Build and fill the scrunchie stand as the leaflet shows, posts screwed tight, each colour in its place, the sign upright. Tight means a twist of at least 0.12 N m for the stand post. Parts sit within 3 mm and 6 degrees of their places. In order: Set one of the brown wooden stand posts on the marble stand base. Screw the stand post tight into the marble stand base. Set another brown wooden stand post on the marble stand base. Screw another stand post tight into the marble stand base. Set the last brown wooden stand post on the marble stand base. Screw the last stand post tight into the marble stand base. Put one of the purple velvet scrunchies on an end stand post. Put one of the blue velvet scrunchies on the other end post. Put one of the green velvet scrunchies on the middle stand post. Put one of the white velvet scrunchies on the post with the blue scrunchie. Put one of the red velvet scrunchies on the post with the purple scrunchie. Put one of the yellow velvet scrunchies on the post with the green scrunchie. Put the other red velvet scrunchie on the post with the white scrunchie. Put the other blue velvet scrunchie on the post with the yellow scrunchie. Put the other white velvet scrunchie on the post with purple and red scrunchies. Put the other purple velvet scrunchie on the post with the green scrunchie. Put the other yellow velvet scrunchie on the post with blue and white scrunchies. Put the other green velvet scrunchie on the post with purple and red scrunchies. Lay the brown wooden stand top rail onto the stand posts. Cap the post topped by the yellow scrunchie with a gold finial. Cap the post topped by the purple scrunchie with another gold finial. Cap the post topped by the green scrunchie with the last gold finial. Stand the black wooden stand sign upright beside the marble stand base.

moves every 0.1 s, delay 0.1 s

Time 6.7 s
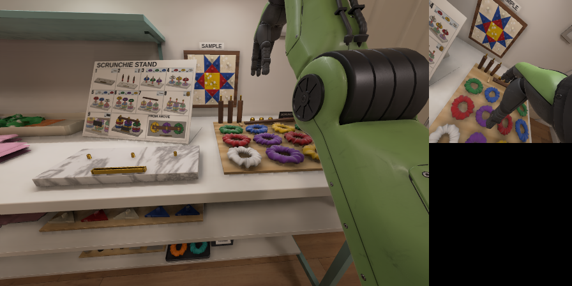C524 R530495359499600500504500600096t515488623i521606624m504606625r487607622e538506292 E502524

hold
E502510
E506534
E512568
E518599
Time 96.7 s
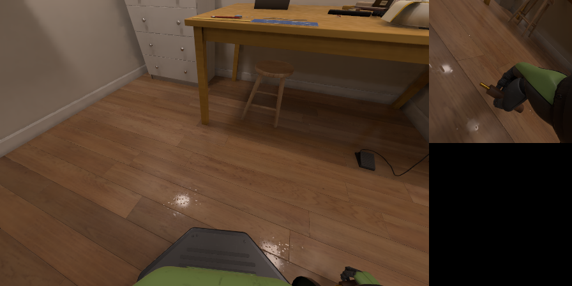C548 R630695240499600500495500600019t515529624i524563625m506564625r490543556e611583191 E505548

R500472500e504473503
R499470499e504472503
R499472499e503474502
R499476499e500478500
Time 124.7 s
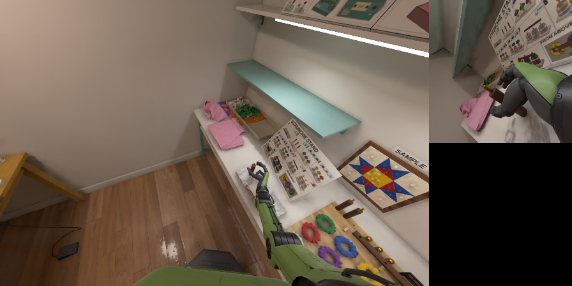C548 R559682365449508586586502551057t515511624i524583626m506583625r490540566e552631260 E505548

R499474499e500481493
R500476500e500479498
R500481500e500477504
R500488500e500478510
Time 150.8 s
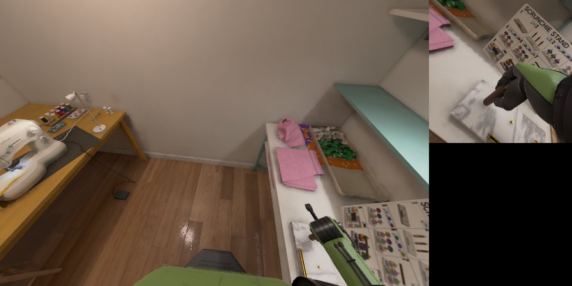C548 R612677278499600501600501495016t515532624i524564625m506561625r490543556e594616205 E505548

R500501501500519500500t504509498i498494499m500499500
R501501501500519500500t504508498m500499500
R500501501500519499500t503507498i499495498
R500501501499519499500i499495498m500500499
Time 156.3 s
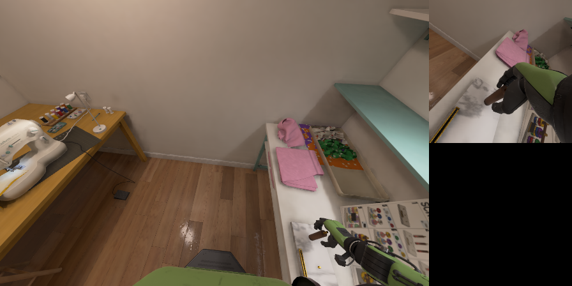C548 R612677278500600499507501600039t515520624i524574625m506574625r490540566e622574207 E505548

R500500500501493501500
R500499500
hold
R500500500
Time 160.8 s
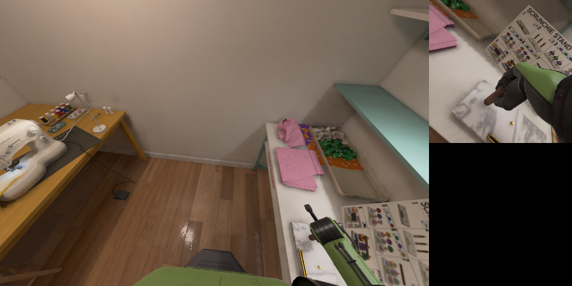C548 R612677278499600501600501499017t515532624i524564625m506563624r490543556e595615204 E505548

R501501499499519500500
R501501499500519500500
R501501499500519499500t501512496m500497499
R501501498499519499500
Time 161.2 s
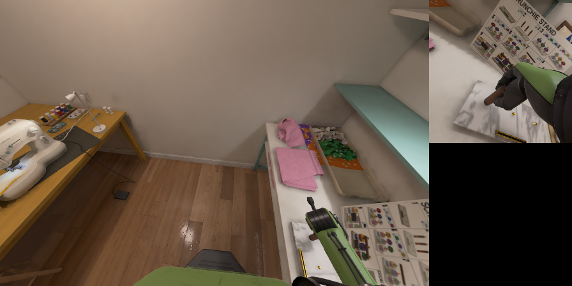C548 R612677278500600501596501471017t516532624i524564625m506563624r490543556e591620211 E505548

R500501498499518499500
R500501499499515499500
R500501499499511499500t501514496i499491497
Rm500496499
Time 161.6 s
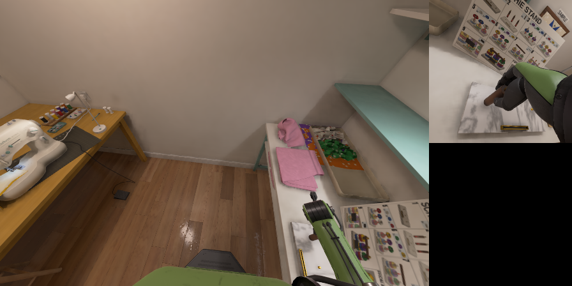C548 R612678278501600500587499451016t515532624i524564625m506563624r490543556e588623216 E505548

hold
R501501498500500500500i498491497
hold
Rt501510497i498493498m500497499
Rt500504499i500498500m500499500
Rt500499500i500501500m500501500
Rt500498500i500502500m500502500
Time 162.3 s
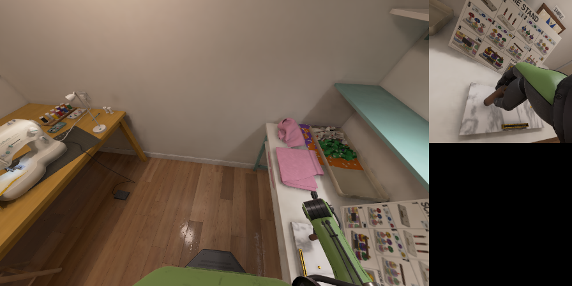C548 R612678278501600500586499450018t515531624i525565625m506563625r490543556e588623217 E505548

Rt500497500i500503500m500504500
Rt500497500i500504500m500505500
Rt500491500i500507500m500508500r500498504
Rm500507500r500499505
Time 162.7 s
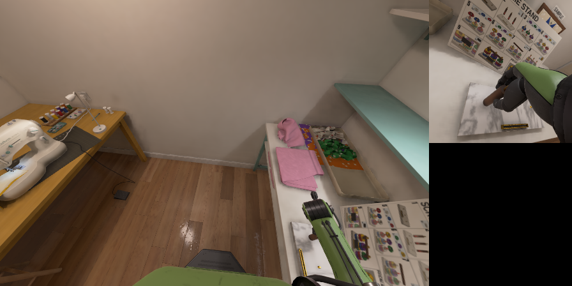C548 R612678278501600500587499450028t515526624i524569625m506569625r490543557e588623216 E505548

Rr500499505
Ri499502500r500499505
Rr500499505
Rr500499504
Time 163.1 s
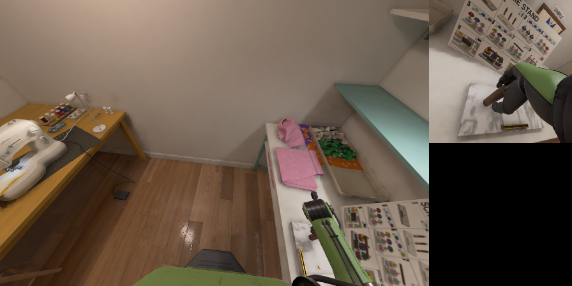C548 R612678278501600500587499450038t515520624i524573625m506573625r490541564e588623216 E505548

hold
R500499500500497500500r500499501
R500499500500492501500
R500500500500487501500
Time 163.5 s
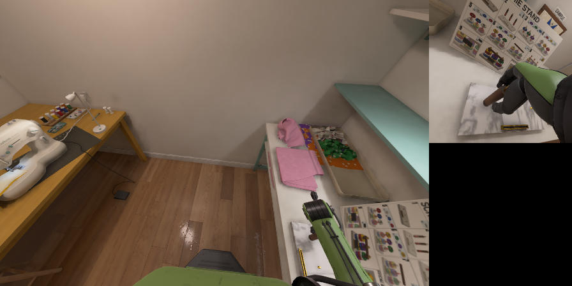C548 R612678278501600500589499455039t515520624i523574625m506573625r490540566e589623215 E505548

R500500500501483501500
R500500500501482501500
R500500500500481501500
R500500500500481500500
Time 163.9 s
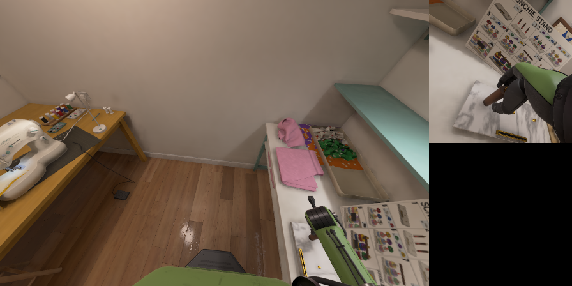C548 R612678278499600500598501479039t515520624i523574625m506573625r490540566e592619209 E505548

R500500500501481500500
R499500500501481500500
R499500500500481500500
R499500500500481500500
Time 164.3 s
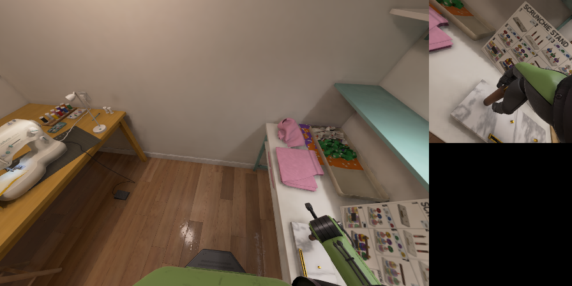C548 R612678278499600501600501507039t515520624i523574625m506573625r490540566e596613203 E505548

R500500500500481499500
R500500500500481499500
R500500500501482499500
R499500500501482500500
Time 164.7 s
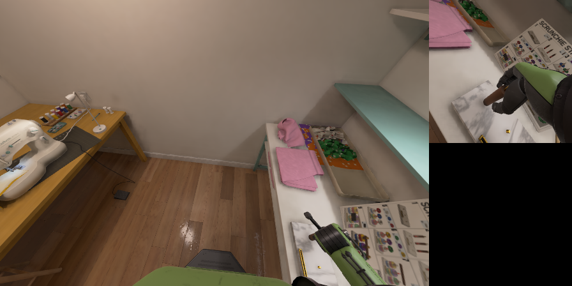C548 R612678278500600500594500535039t515520624i523574625m506573625r490540566e601606199 E505548

R499500500500481500500
R499500500500481500500
R500500500500481500500
R500500500500481500500
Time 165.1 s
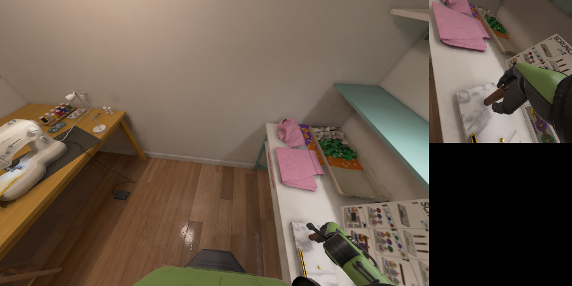C548 R612678278500600501580499559039t515520624i523574625m506573625r490540566e607597197 E505548

R500500500500481500500
R500500500500481501500
R500499500500481501500
R500499500499482501500
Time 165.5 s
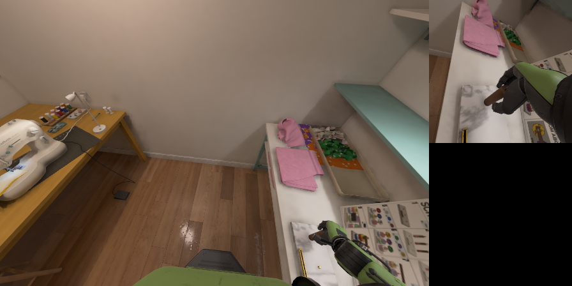C548 R612678278500600501560500580039t515520624i523574625m506573625r490540566e613588198 E505548

R500499500499482500500
R501500500499481500500
R501500500499481501500
R500499500499481501500
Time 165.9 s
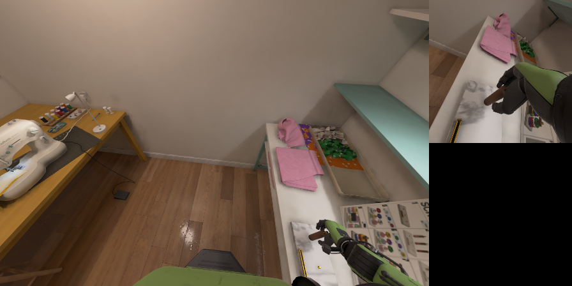C548 R612677278499600499536501593039t515520624i523574625m506573625r490540566e619579203 E505548

R500499500499481500500
R500500500500481500500
R500500500501482501500
R500499500501486500500
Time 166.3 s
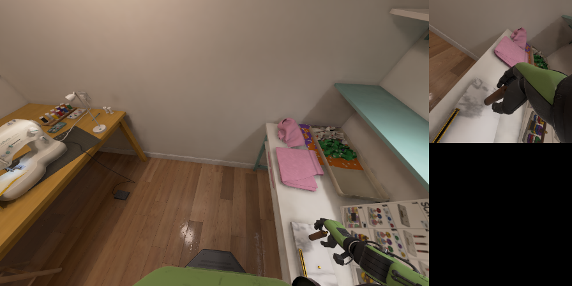C548 R612677278499600499509501600039t515520624i523574625m506573625r490540566e622574207 E505548

R500500500501491500500
R500500500501495500500
hold
hold
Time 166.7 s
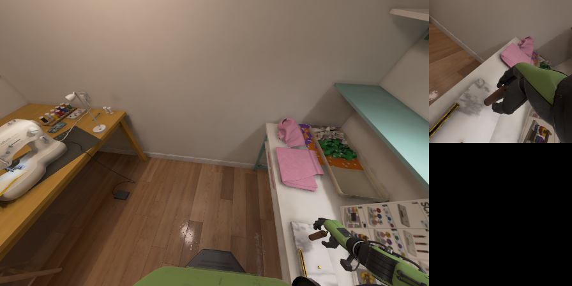C548 R612677278499600500500500600039t515520624i523574625m506573625r490540566e622573208 E505548

Rt500503500i500496500m500497500
Rt500511500i500489500m500489500
Rt501510498i500495499m500496499r500500499
Rt500501500i500498500m500499500r500501500
Rt500501501i500496500m500497501r500500501
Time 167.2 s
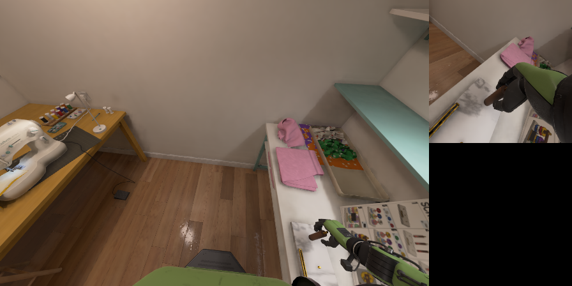C548 R612677278499600500500500600023t516529623i523566625m506567624r490540566e622573208 E505548

Ri500497500m500497501r500500501
Ri500496500m500496500
Rt500506499i500496499m500497499r500500499
Rt501520493i499490497m500491496r500500497
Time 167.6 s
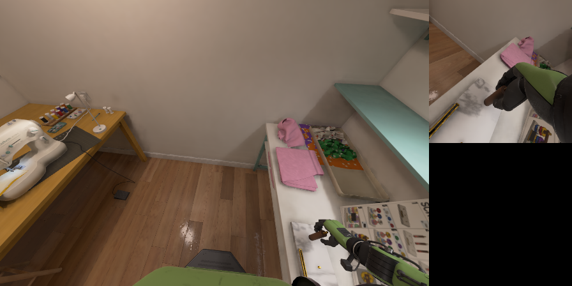C548 R612677278499600500500500600021t515528625i524565625m506565625r490540566e622573208 E505548

Rt503530487i498484494m500486493
Rt502521492i498488496m500490496r500500497
Rt501511497i498492498m500495498r500500497
Rt501506498i499494499m500496499
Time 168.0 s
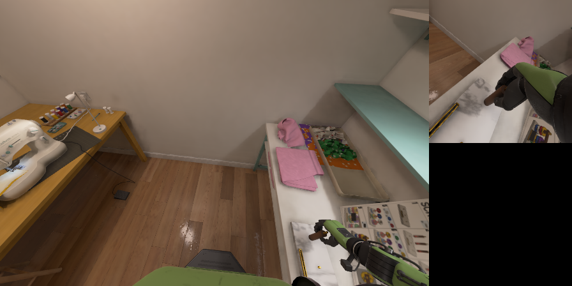C548 R612677278499600500500500600016t515533623i524564625m506563624r490540563e622573208 E505548

Rm500497499r500500497
Rt501505498i499495498r500500497
Rm500497499
R500499500499503500500r500501497
